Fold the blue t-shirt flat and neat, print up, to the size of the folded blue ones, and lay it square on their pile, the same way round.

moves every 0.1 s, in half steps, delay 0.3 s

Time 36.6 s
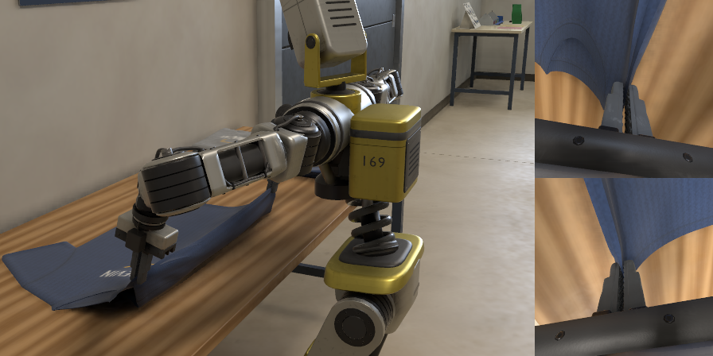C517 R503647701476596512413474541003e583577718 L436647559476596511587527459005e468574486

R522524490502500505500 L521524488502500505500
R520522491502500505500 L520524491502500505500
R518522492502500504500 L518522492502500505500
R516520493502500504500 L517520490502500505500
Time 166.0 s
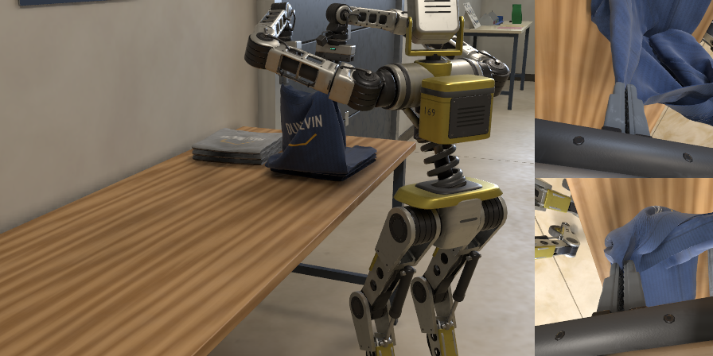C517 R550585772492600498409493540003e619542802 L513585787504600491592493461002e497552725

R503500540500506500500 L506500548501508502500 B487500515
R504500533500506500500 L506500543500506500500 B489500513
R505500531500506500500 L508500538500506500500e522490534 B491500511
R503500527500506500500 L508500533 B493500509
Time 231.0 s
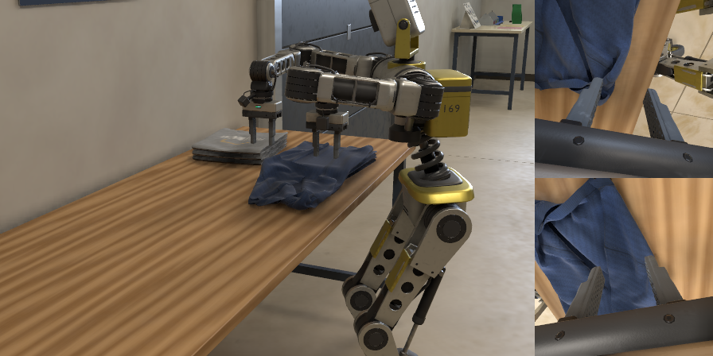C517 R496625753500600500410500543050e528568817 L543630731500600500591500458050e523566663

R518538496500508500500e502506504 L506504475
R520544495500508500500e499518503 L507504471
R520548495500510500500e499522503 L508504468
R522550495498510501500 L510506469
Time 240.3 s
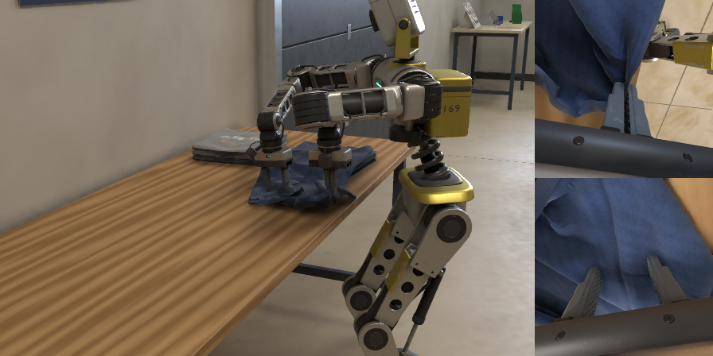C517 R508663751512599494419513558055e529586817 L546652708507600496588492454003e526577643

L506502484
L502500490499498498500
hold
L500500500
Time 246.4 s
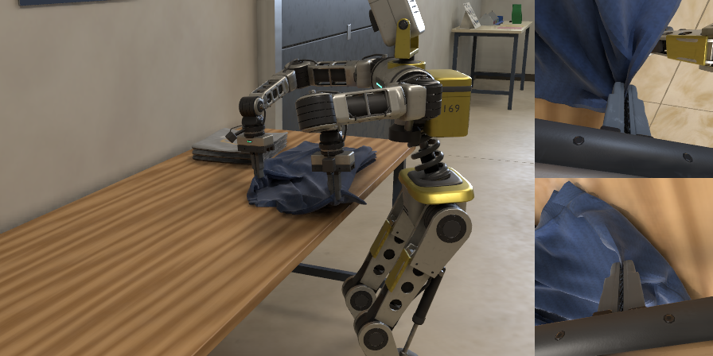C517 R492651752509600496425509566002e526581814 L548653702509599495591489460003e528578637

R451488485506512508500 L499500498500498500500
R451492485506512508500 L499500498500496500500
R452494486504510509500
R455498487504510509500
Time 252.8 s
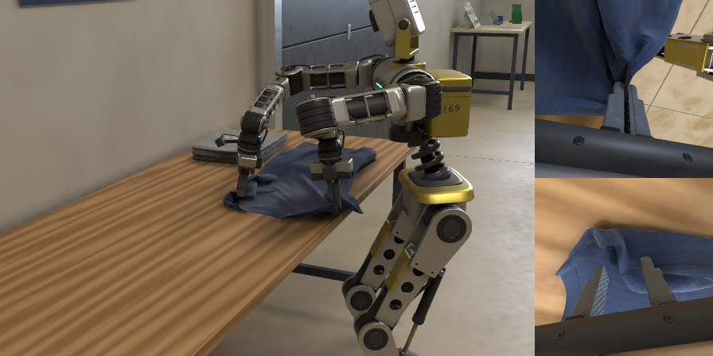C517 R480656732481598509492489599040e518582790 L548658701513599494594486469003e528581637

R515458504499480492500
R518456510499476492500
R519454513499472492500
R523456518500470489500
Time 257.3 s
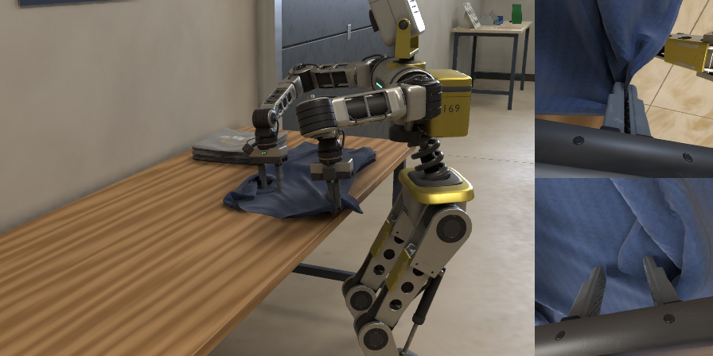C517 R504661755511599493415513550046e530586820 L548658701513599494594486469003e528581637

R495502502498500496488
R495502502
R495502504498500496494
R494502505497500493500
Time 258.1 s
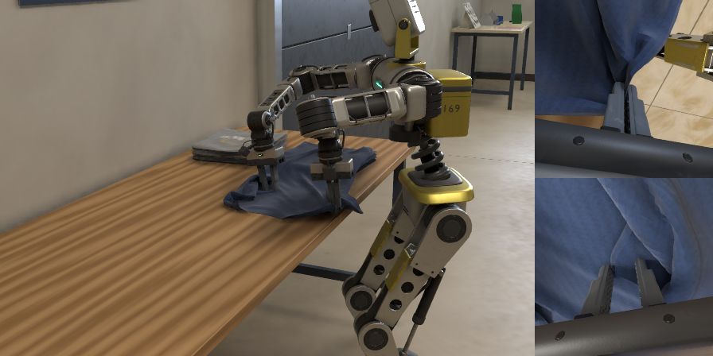C517 R502663756516598490415519550027e530587819 L548658701513599494594486469003e528581637

R495502502
R496502502
hold
hold
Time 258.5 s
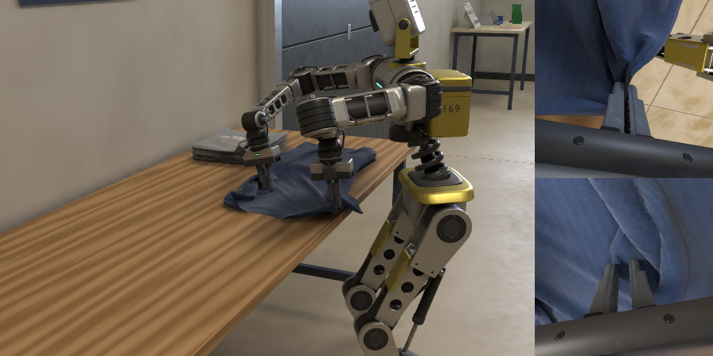C517 R501663757521597487416524549014e530588820 L548658701513599494594486469003e528581637

R496504502505500506503
R495506504508500514493
R495506504508500514500
R494506505506500508493
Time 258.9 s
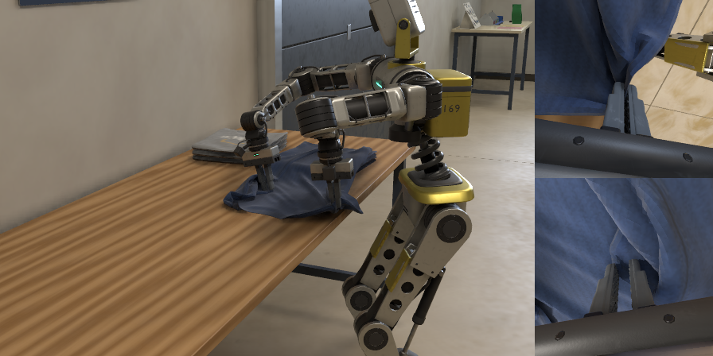C517 R500663757520597488416524549014e530588819 L548658701513599494594486469003e528581637

R495504502502500505495
R495504502501500502500
hold
hold
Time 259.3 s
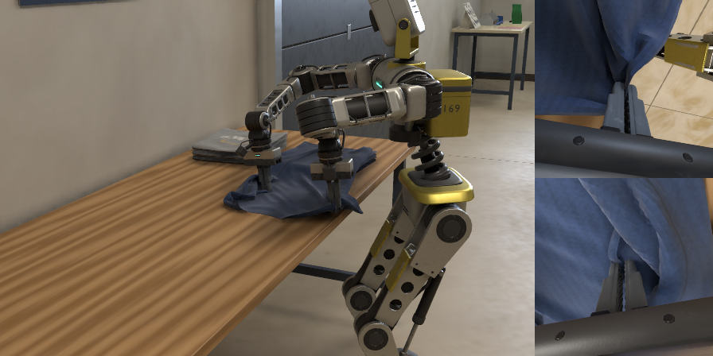C517 R499663758513599493415514550004e530587819 L548658701513599494594486469003e528581637

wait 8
R502496499
R505490498501502502500
R510484493503502503500
R512480492503502503500
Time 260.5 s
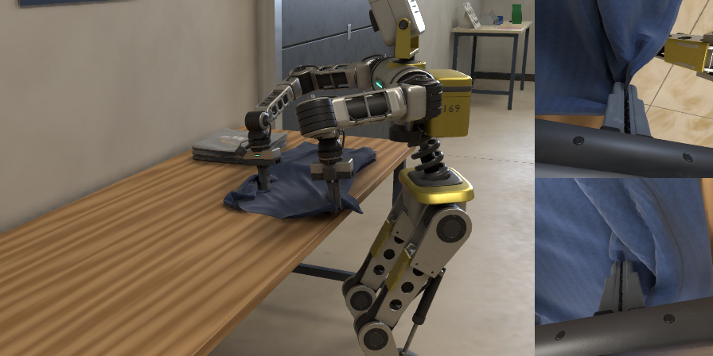C517 R499663758512599493415514550001e530587819 L548658701513599494594486469003e528581637

R513478490503502501500
R515480489503504501500
R521484484503506503500
R525488482502508504500
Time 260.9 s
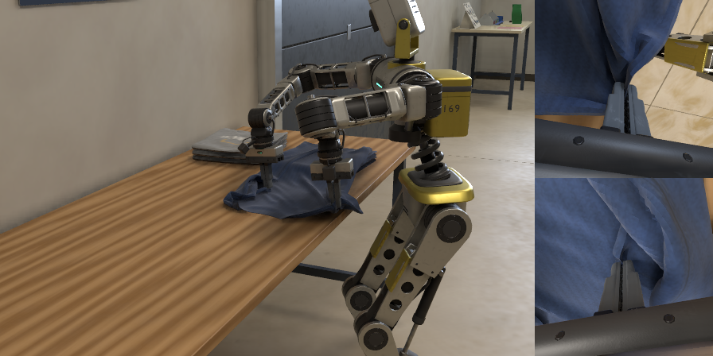C517 R501660757510599495415512551001e530585820 L548658701513599494594486469003e528581637

R527490481502510504500e496488495
R529490481502510505500
R533492476504510505500
R532492474503510503500
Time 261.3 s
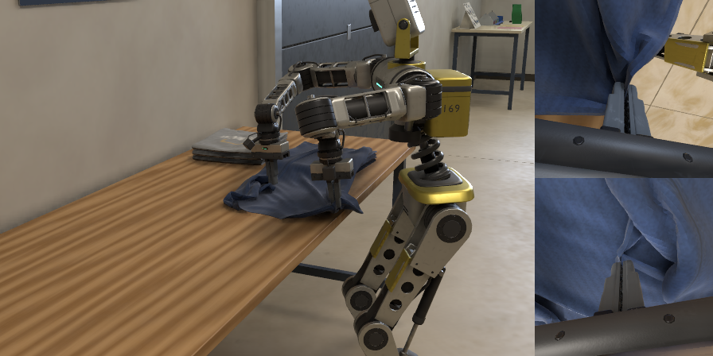C517 R504657754509600496417510554001e530583820 L548658701513599494594486469003e528581637

R532496474502510504500
R531498475502510504500
R530502478502510504500
R528504479502510504500
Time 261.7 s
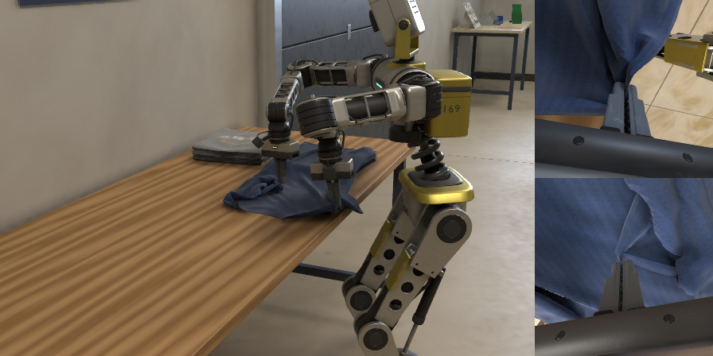C517 R512655749505600498421505562001e528582817 L548658701513599494594486469003e528581637

R526508480501510502500
R522508481503508501500
R521510484503506501500
R518510486501506502500
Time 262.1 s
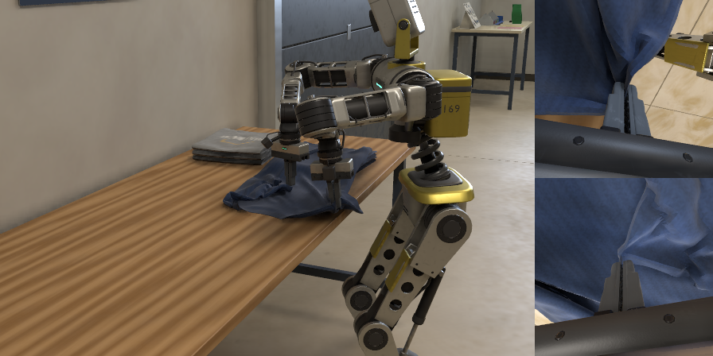C517 R518655744502600499426502568001e526582814 L548658701513599494594486469003e528581637

R515510489500506500500
R511508491500506500500
R508504494
hold
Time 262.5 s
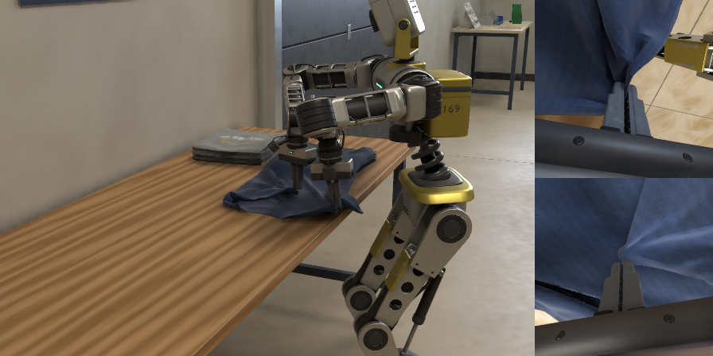C517 R523657740500600500430500572001e524584810 L548658701513599494594486469003e528581637

R500500500
hold
hold
hold
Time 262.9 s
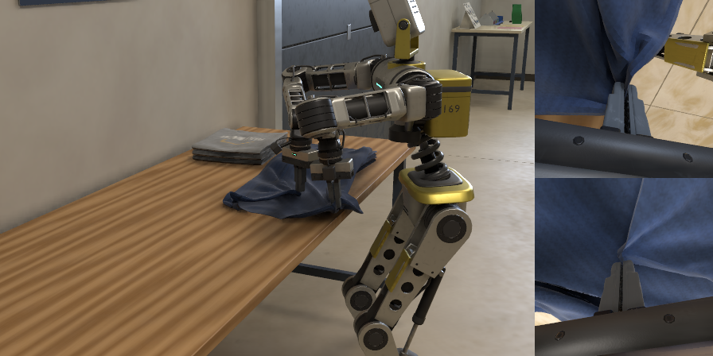C517 R524658739500600500432500573001e524585809 L548658701513599494594486469003e528581637

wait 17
R501502497499500498500
R503504492498502496500
R503504488497504493500
R502504486496504491500
R504506485496504491500
R506508484495504489500
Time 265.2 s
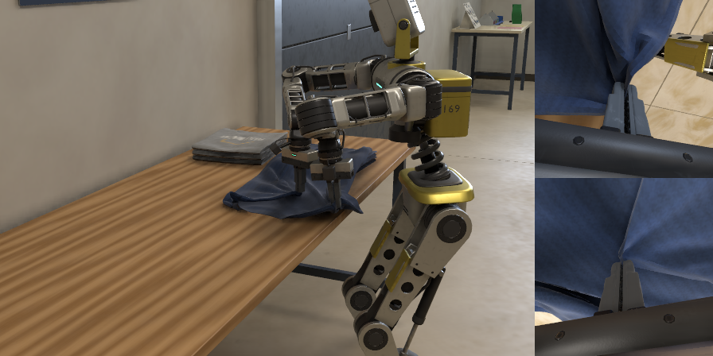C517 R525659738502600499433502574001e524586809 L548658701513599494594486469003e528581637

R504508485495504489500
R504506485494504492500
R503504488495504494500
R502504490498504495500
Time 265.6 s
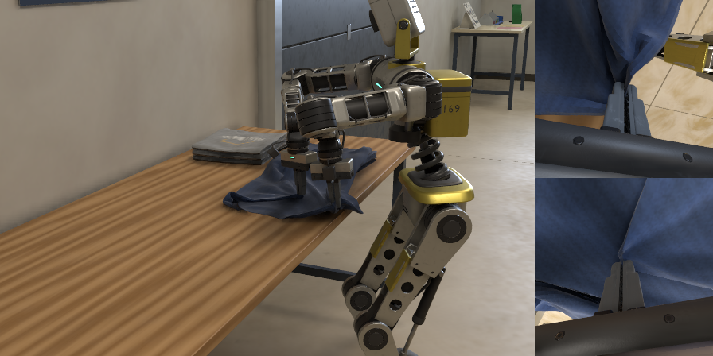C517 R525660735509599496435509576001e524588807 L548658701513599494594486469003e528581637

hold
R502500499499500498500
hold
R500500500
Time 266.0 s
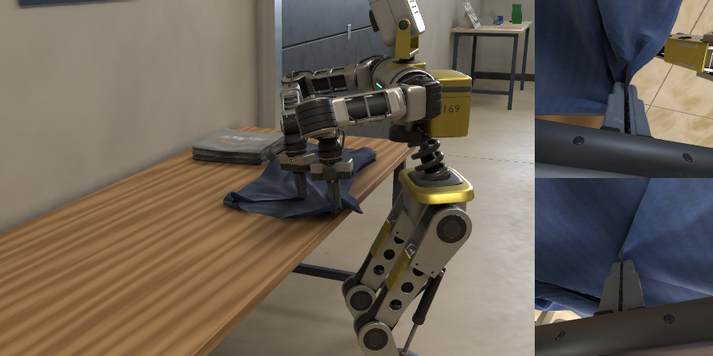C517 R526661733514599493438514577001e524590807 L548658701513599494594486469003e528581637

hold
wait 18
R502500499500500500514
R503502497500500500511
R506502493500500500517
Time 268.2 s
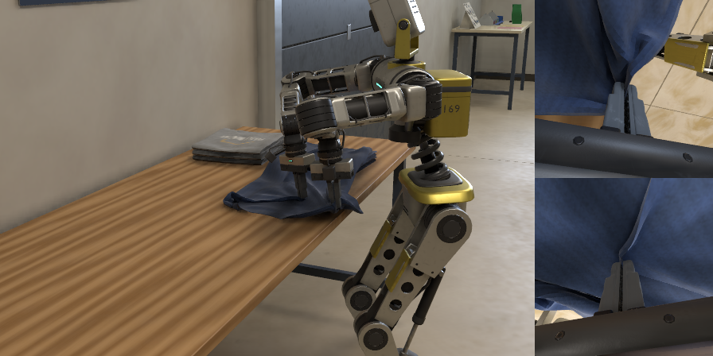C517 R526661732515599492439515577001e524590807 L548658701513599494594486469003e528581637

R507498490
R507492492500500500507
R506484493
R503478497500500500510
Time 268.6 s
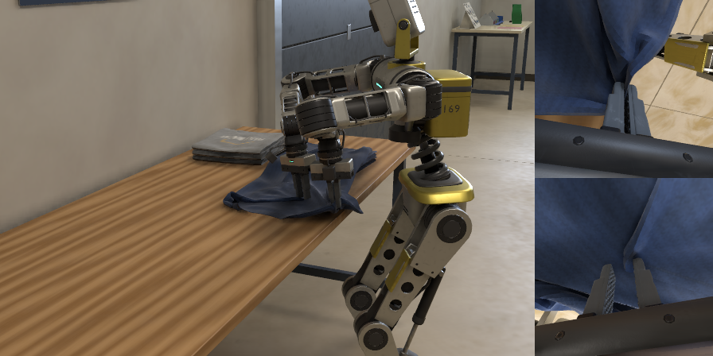C517 R527661732515599492439515577023e524590806 L548658701513599494594486469003e528581637

R499474507500498500500
R495472518501496502500
R494468525502494504500
R492464530502494504508 L500498500500498500500
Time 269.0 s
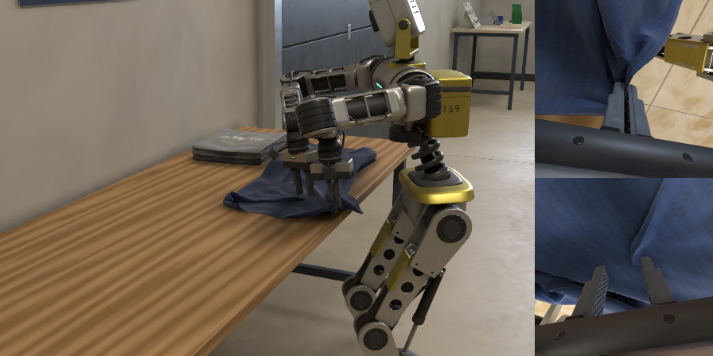C517 R528657730515599492438515577040e523589805 L548658701513599494594486469003e528581637

R490460537500492504500e513468534 L496494500500496500500
R489458544502490504500e516468536 L494488501500494500500
R487456550502488504500e521468541 L492482501498494501500
R484456553502486505500 L487480501498492501500
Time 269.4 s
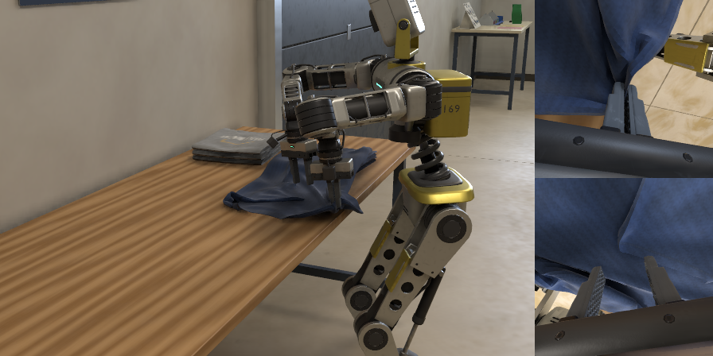C517 R527651735513599494435513575048e524585810 L548658701513599494594486470003e528581637

R482456557503484507500 L486480502498490501500
R482456558503484507500 L486478502498490501500
R483458560502484505500 L483478506498488501500
R481460561502486505500 L481480506498486501500
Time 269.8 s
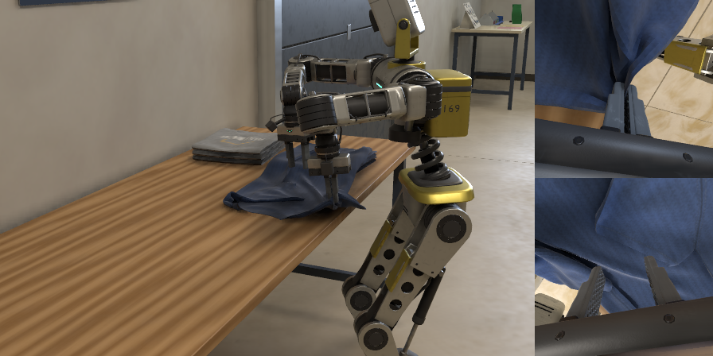C517 R523640747509599496427510568048e529578819 L546654701513599494596486475003e529579636

R481466561502486505500 L476484506498484501500
R484470558502488505500 L473488508499482503500
R484474551502488505500 L470488511498478501500
R484478547502490504500 L466488513496476502500
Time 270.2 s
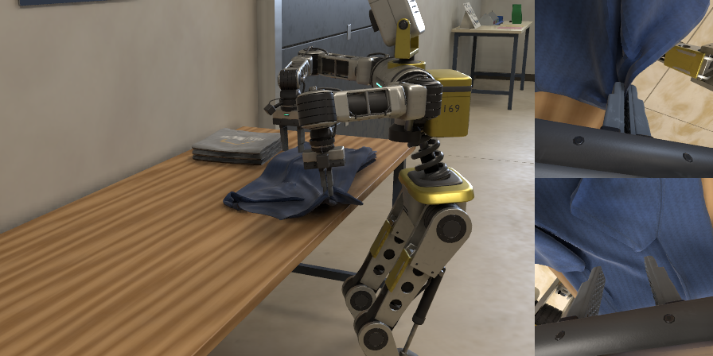C517 R519631760505600498420505559048e537573829 L542649702513599494598486485003e529576636

R485484540502492504500 L465490514496476502500
R488488532502494504500 L463492515496476502500
R495494518 L464494516496474502500
R498498505 L465496516497476503500
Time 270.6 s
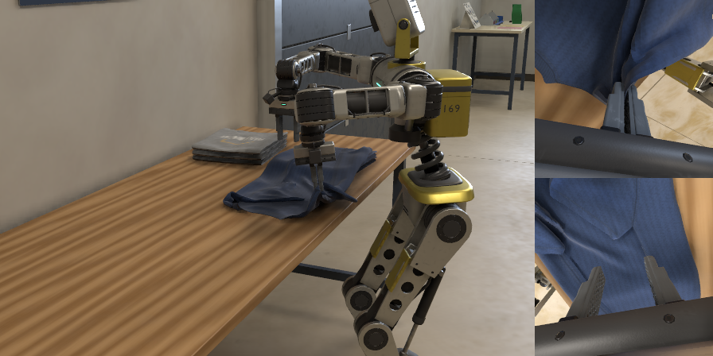C517 R516627770502600499415502553048e545571837 L536647704513599494599487499003e528575638

L467502515496478502500
L471506513497480499500
L473510514497480499500
L474514511496482502500
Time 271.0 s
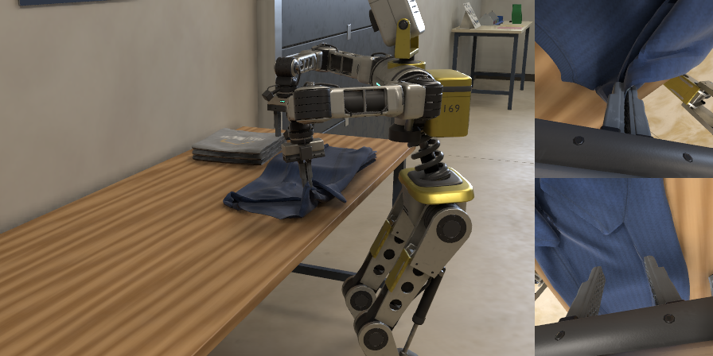C517 R515625775500600500414500551048e548571839 L527646708512599494597489520003e527574641

L476520511496484502500
L478522510498484501500
L481522511497484499500
L483522510497486499500
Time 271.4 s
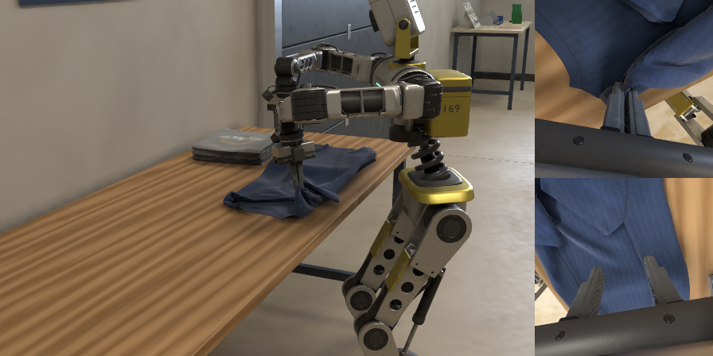C517 R515625774500600500414500551048e548571839 L522648711514599493594489532003e525576645

L484522509498488501500
L485522507498488501500
L489520505498490501500
L492516506500492500500
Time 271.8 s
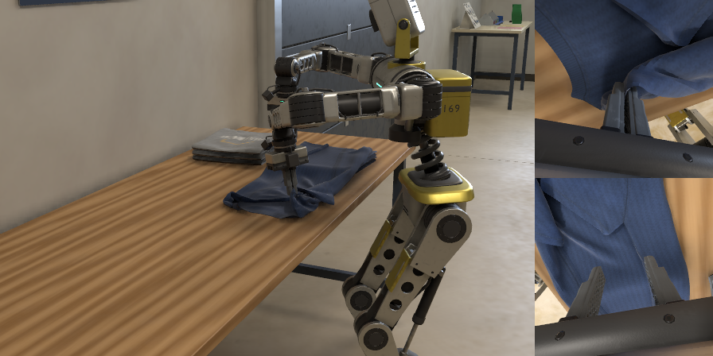C517 R515625774500600500414500551048e548571839 L518653713515599493590489543003e524579649

L495508504500496500500
L498502501
hold
hold
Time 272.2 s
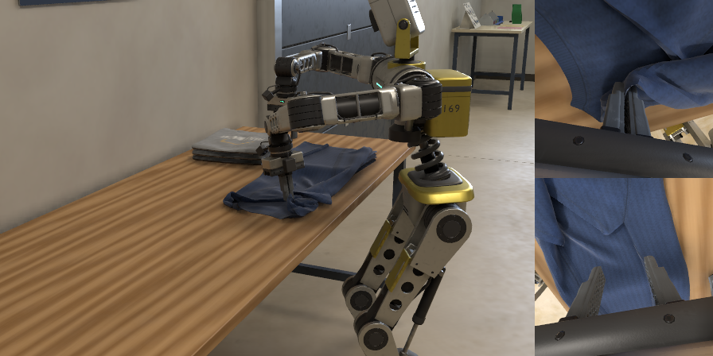C517 R515625774500600500414500551048e548571839 L515657714515599493586490550003e524581651

hold
R502500504500498500500 L500504500500500500509
R505498506 L500508500500500500525
R507498510
R507498510 L500500500500500500508
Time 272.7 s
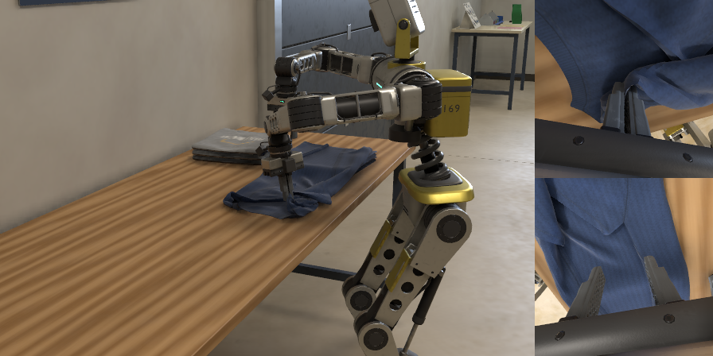C517 R515625775500600500414500551048e548571839 L515657714515599493586490550004e524581652

R509498511500498500500 L500488500
R510498513 L502478499500500500509
R511498515500498500500 L504474498500504500500
R512498517500498500500 L504476500503510501500
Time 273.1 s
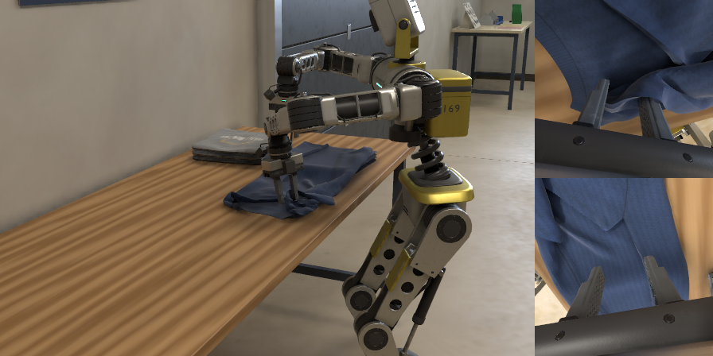C517 R516625777500600500413500550048e550571840 L515658714515599493586490550036e524582652

R513498518500498500500 L505474502503514501500
R514498518 L507470501503516501500e500476496
R514498518500498500500 L512468503503520503500
R513498518500498500500 L515468504505522502505
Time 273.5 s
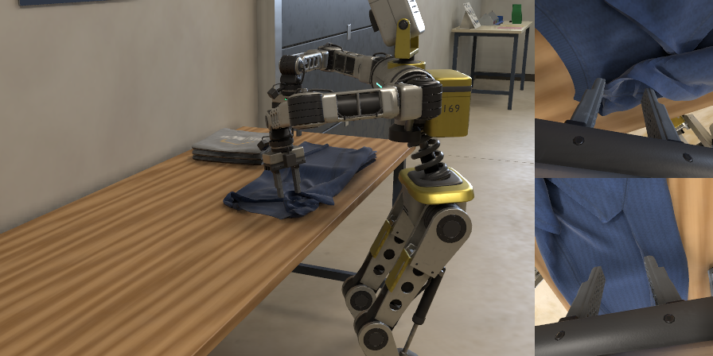C517 R519624780500600500413500548048e553572843 L516652714515599493588490546045e524579651

R513498520500496500500 L518470505505524502500
R513498520 L520472506505528502500
R515498519500498500500 L526476510503532503500
R514498518500498500500 L530478513504534505500
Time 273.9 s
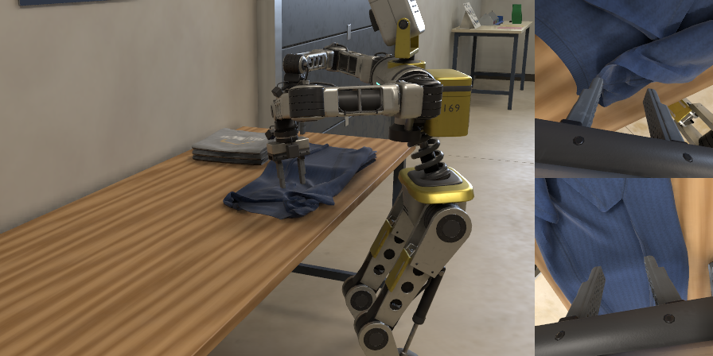C517 R522624784500600500412500547048e558572845 L519646715512599494594490532050e524575649

R513498518 L533480516504536505500
R513498518500498500500 L537482519504536505500
R512498517 L541486523504536505500
R512498517500498500500 L542488525504534505500
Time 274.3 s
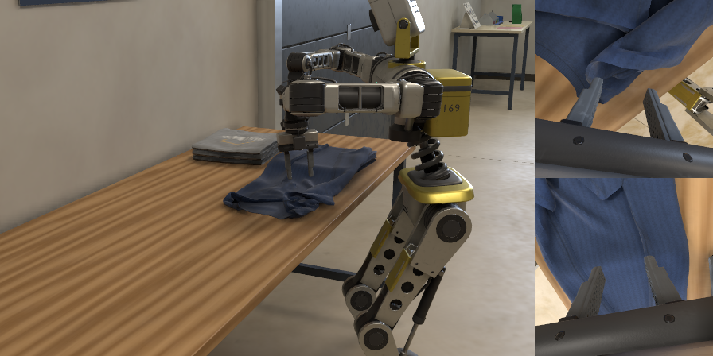C517 R525623788499600500411500545048e564573848 L524640717508600495599493507050e524572649

R511498515 L542490525503532503500
R511498515502498499500 L542490525503528503500
R510498513 L539494524503526503500
R507498510500498500500 L537496523503524503500
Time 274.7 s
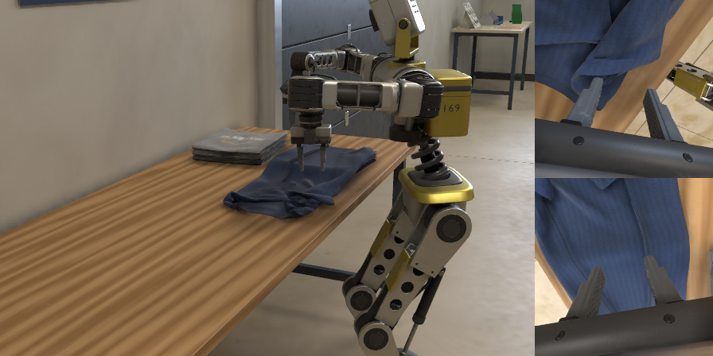C517 R527623792499600499410500544048e570573850 L533637722503600497598496481050e523570653

R506498508 L532498518503520501500
R506498508500498500500 L526500515503516501500
L515500509
hold
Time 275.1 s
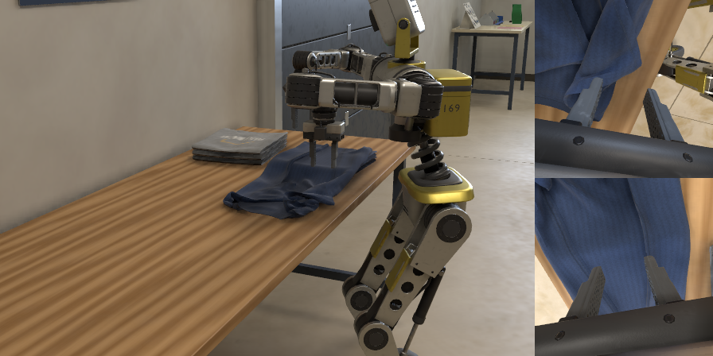C517 R529622794500600500410500543048e573574851 L541636727501600499593499464050e523569659

hold
L500500500
L500502500500500500490
L502512499
L505524496
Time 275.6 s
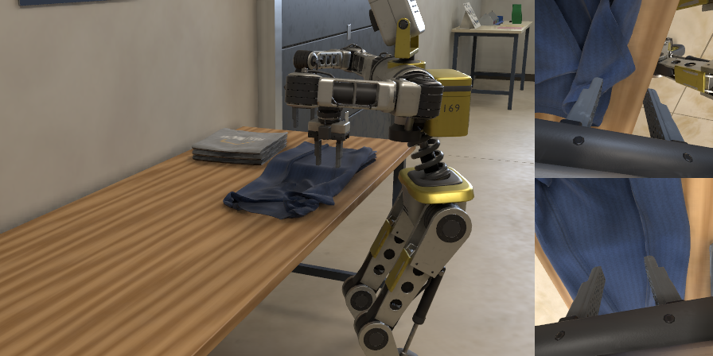C517 R530622795500600500409500542048e575574851 L544636729500600500591500457050e522569661

L508534494
L507538492
L507542492
L507546492
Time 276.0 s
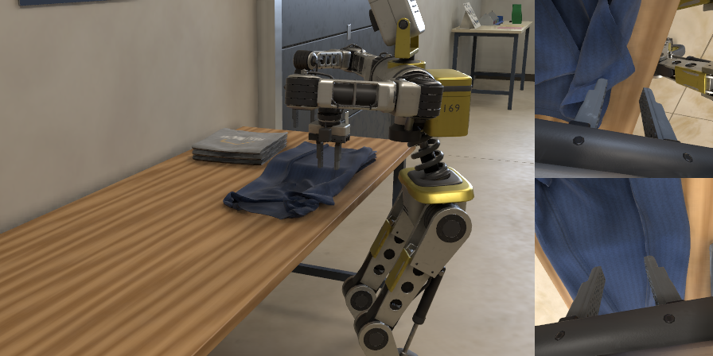C517 R530622795500600500409500542048e575574851 L545639728500600500590500457040e522570661

L507546492
L507544492e500520500
L506542495e501518506
L504538498
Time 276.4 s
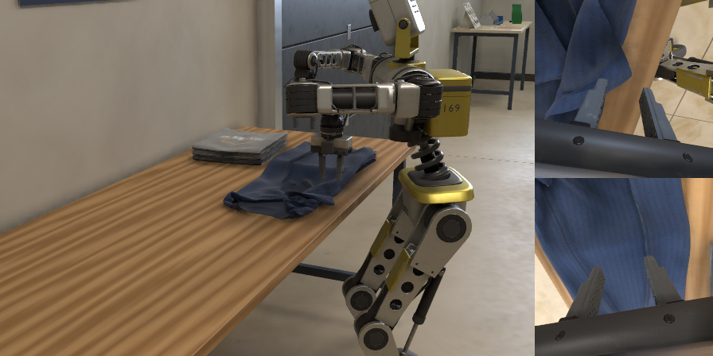C517 R530622795500600500409500542048e575574851 L546648727500600500591500458040e522576661

L502532499
L500526500
L500522500
L500520500
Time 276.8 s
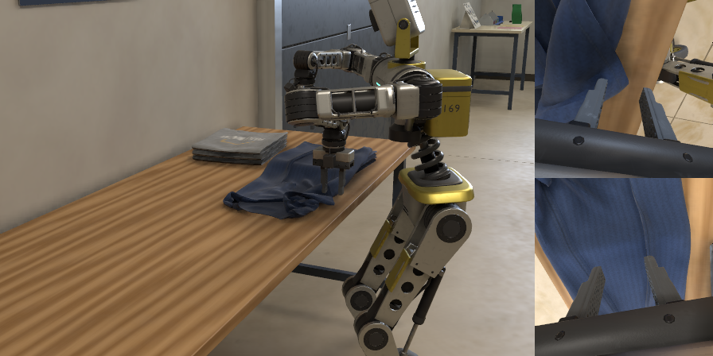C517 R530622795500600500409500542048e575574851 L548657726500600500591500458040e522580662

L500514500
L500510500500500500494
L496506502
L495502502500500500491
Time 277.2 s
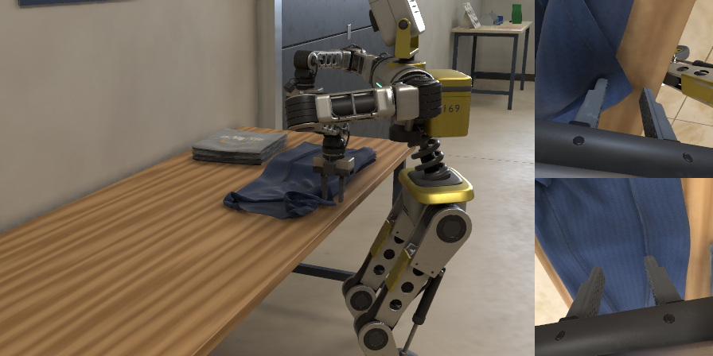C517 R530622795500600500409500542048e575574851 L548662726500600500591500457040e522583663

L495500502
L495500502500500500490
L493500503500500500490
L493500503500500500496
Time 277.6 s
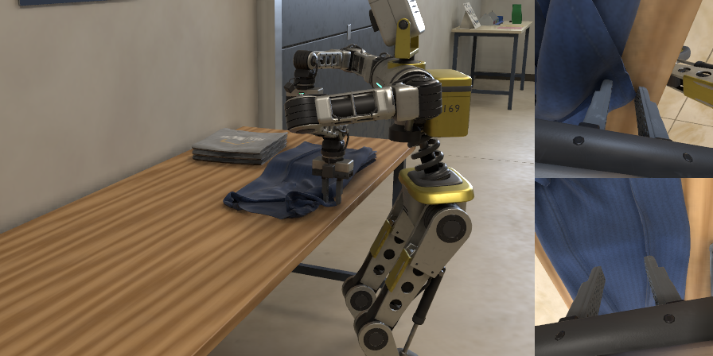C517 R530622795500600500409500542048e575574851 L547663726500600500591500458029e522584663

L493500503
L495500502
hold
hold
